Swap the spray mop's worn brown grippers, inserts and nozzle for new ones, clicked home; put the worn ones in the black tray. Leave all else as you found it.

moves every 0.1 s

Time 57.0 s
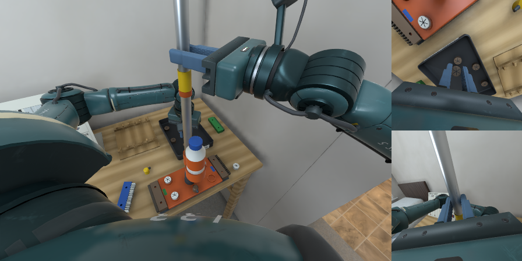C546 R493528324416503555555500584021e600555263 L489626365503600508404500529023e421563331 E532546

L473519547522499494500
L477524536521499493500
L483524521517499494500
L489520508511500496500
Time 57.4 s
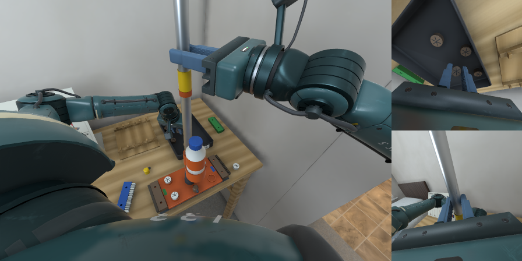C546 R493528324416503555555500584021e600554263 L480634378510593534404500528023e412562325 E532546

L495513502506500498500
hold
hold
hold
L500500500499500500515
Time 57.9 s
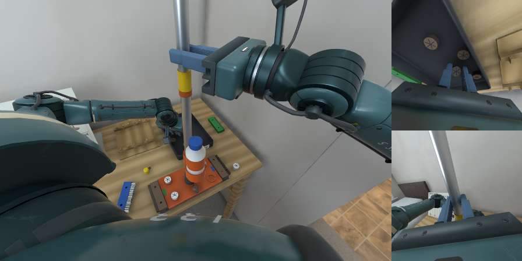C546 R493528324416503555555500584021e600555263 L479637379512592538404500528023e410563324 E532546

L500500500499500500513
hold
hold
L500496499
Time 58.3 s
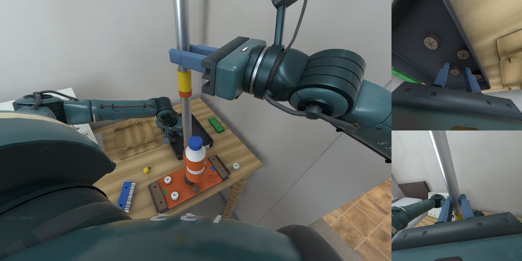C546 R493528324416503555555500584021e600555263 L479637379512592537404501528036e410563324 E532546

L500487497
L504478493499498499500
L513475486495496499500
L526480479489493498505e515499511
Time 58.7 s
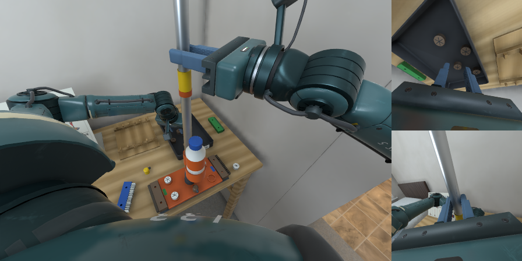C546 R493528324416503555555500584021e600555263 L480630376512593536404502526036e409561324 E532546

L540489473484490497500e528507516
L549496469481488497500e537514517
L554500467480487498500e544517516
L554501468480487499500
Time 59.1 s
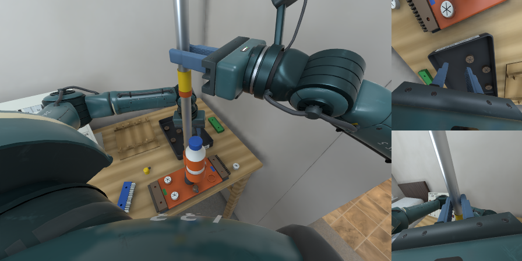C546 R493528324416503555555500584021e600555263 L501626363512599512401511508041e424565331 E532546

L554501468480487499500
L552502469480487500500
L551504469480487501500
L547506471481488502500
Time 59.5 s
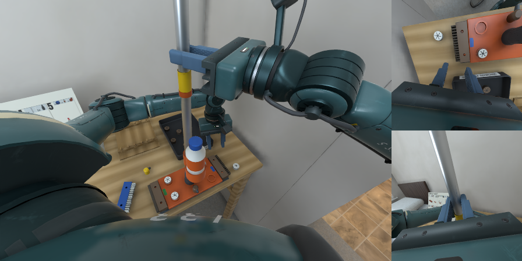C546 R493528324416503555555500584021e600555263 L523627349512598484402509485041e445572334 E532546

L541509474483490502500
L532511479487492501500
L522511484491494501500
L514509490494496500500
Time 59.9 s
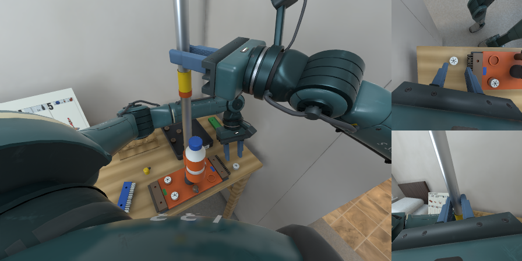C546 R493528324416503555555500584021e600555263 L537631340512593466404502471041e460577332 E532546

L508506494496498500500
L504504497
hold
hold
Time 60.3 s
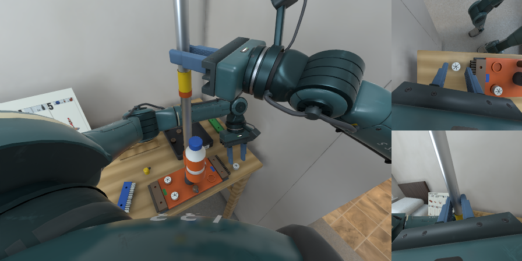C546 R493528324416503555555500584021e600555263 L539633338513592463405501470041e463578331 E532546

L500500500
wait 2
L501507498500499500496
L502514497
L502517496
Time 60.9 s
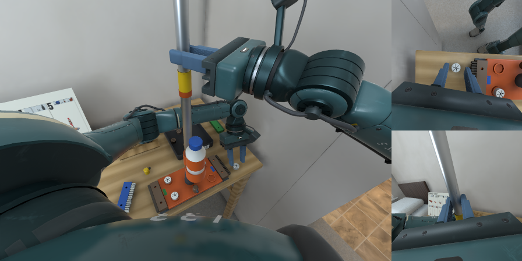C546 R493528324416503555555500584021e600555263 L540636337513592463405501469037e463579330 E532546

L501514496
L500508497
L500503499
hold
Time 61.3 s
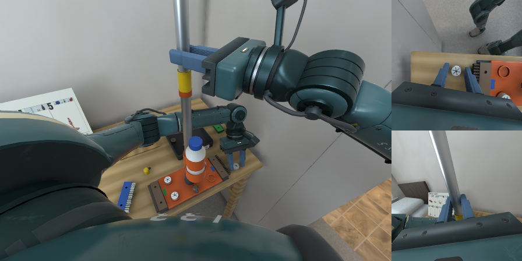C546 R493528324416503555555500584021e600555263 L540640336513592463405501469037e463581329 E532546

L500500500500500500463
hold
hold
hold
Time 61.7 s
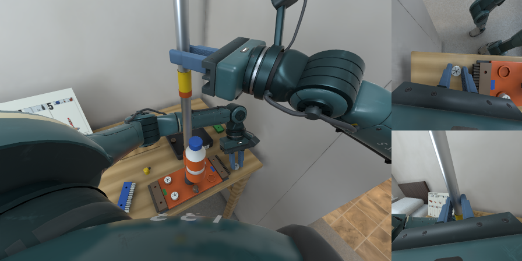C546 R493528324416503555555500584021e600555263 L540640336513592463405501469023e463581329 E532546

hold
hold
L500491501
L498482500500502500500e495490507
L490474495501509500500e490488509
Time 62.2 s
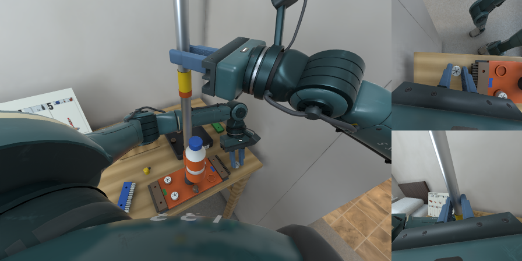C546 R493528324416503555555500584021e600555263 L540637336513592463405501469023e462579331 E532546

L480473489502517500500
L468480484502524500500
L460492479501529500500
L459503478499527500500
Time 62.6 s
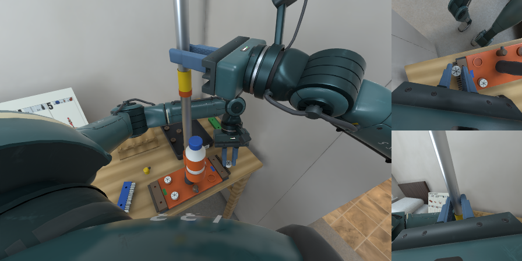C546 R493528324416503555555500584021e600554263 L528628330502593464400502502023e454575333 E532546

L464509480497522501500
L474510485497515501500
L483507490498510501500
L490505493499506501500
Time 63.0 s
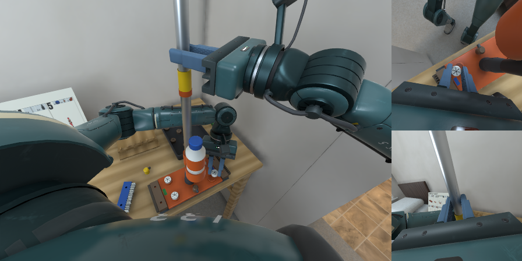C546 R493528324416503555555500584021e600554263 L516631323492592462403502526023e447577332 E532546

L494503496500504501500
L498502498
hold
hold
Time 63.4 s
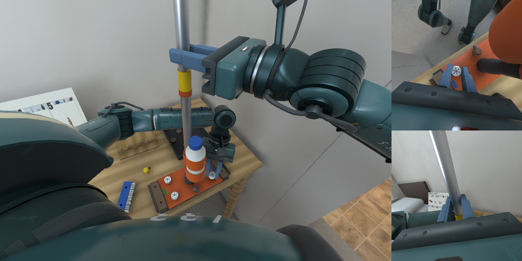C546 R493528324416503555555500584021e600554263 L515632322490592462404501529023e446577332 E532546

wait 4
L499503501
L499507501
L499509501
L500509500
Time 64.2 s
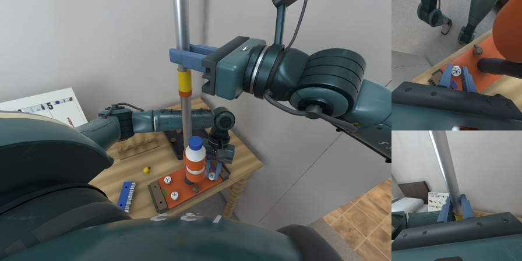C546 R493528324416503555555500584021e600554263 L514634322490592462404501529023e446578332 E532546

L500509500
L500509500
hold
L500507500
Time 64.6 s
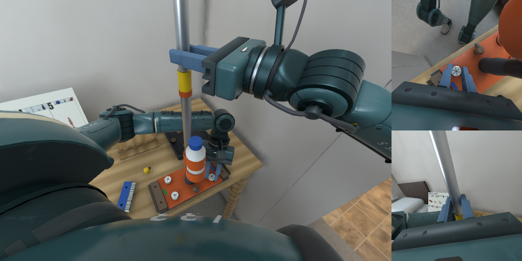C546 R493528324416503555555500584021e600555264 L515636322489592462404501530023e447578332 E532546

hold
hold
L500504501
L500502501500500500515
L500501501500500500513
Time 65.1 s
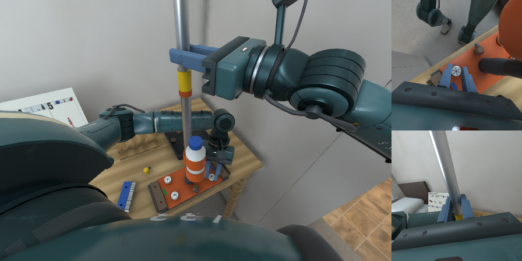C546 R493528324416503555555500584021e600554263 L514636322489592462404501529025e447578331 E532546

hold
hold
L500498501
L501492503
